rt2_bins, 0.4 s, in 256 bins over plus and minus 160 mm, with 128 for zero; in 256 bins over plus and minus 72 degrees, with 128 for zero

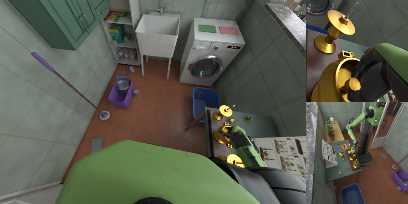R 343 -470 174, -1 -14 -99, 80 -59 7, 25, tips 15 27 125, 23 67 126, 6 66 126, -10 41 66. Base. Camera 114 11 886, 47 9 -88, 18 -98 0

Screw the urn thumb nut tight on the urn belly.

0 128 128 128 140 122 87 242 132 151 116 127 116 124 128 116 123 128 128 125 128 128 128
